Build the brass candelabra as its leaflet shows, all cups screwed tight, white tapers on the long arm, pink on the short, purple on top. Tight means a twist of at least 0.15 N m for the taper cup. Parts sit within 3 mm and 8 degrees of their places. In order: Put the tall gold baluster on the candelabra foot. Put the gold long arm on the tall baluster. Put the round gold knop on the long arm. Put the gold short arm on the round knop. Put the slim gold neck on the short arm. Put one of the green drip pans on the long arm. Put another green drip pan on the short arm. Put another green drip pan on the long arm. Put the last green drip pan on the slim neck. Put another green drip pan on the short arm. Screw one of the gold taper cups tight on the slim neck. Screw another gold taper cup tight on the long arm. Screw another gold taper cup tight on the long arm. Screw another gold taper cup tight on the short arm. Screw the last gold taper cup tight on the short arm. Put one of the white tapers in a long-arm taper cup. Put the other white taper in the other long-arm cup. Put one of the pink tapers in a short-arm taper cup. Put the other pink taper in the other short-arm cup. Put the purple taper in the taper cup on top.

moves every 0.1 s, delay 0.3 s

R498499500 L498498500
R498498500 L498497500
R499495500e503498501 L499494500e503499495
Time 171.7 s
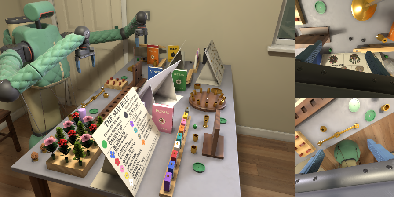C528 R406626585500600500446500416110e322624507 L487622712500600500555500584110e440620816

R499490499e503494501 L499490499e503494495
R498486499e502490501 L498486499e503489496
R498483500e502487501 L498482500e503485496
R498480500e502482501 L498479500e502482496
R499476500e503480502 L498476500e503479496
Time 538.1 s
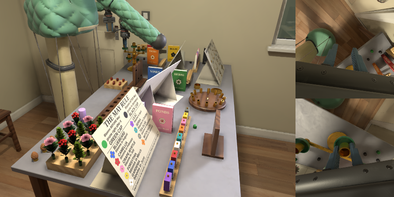C528 R450636750500600500483500599026e513601644 L408616821501600500596499527036e287556854

R500499499500495500500
hold
hold
hold
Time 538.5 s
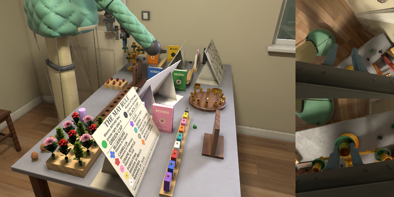C528 R450636750500600500525500597026e508606642 L408616821501600500596499527036e287556854

hold
R500499499500477500514
R500499499500455500509
R500499498500445500500
R500498498500444500500
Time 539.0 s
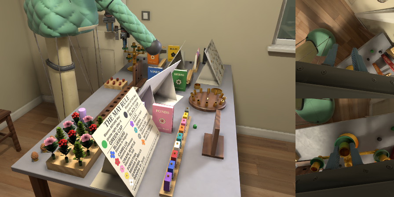C528 R450636750500600500518500598026e510604643 L408616821501600500596499527036e287556854

R500498498501446500500
R500498499501446501500
R500499498500446501500e521470515
R500499498500450500500
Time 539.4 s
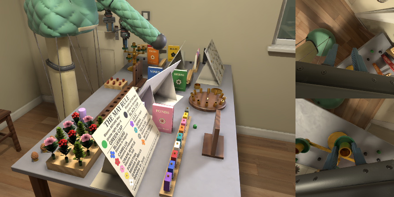C528 R451637750500600500444501583035e521592647 L408616821501600500596499527036e286556854

R500498498500468500500
hold
R500499498500498500500
hold
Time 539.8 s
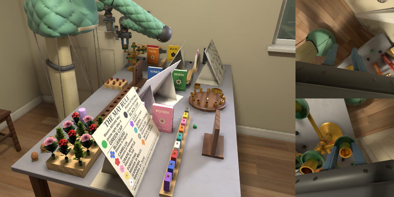C528 R451637751500600500405500531035e527583651 L408616821501600500596499527036e286556854

R500499499
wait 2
R500499499500522500482
R500499498500543500500
R500499498500553500500
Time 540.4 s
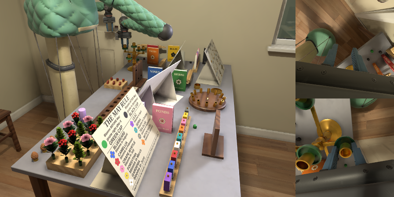C528 R451636751500600500402500520035e528582652 L408616821501600500596499527036e286556854

R501499498500554500500e482525490
R500499498500491500500
hold
hold
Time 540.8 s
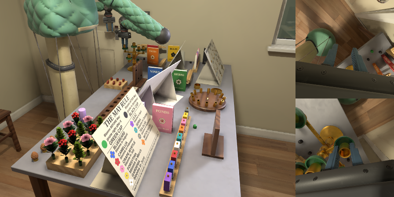C528 R450636751500600500422500563027e523589649 L408616821501600500596499527036e286556854

hold
hold
R500499498500517500500
R500499498500533500500
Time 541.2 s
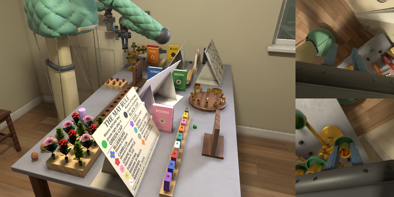C528 R450636751500600500418500557026e524588650 L408616821501600500596499527036e287556854

R500499498500540500500
R501499498500539499500
R501500498500533499500
R501500498500525500500
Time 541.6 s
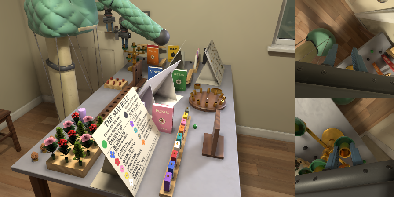C528 R450636750500600500432500573027e522591648 L408616821501600500596499527036e287556854

R500500498500514500500
hold
hold
R500499499500500500500
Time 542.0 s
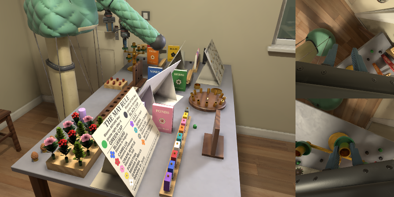C528 R450636751500600500472500596026e516598645 L408616821501600500596499527036e287556854

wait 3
R500499498500500500514
R500499498500500500510
R501499498500501500500
hold
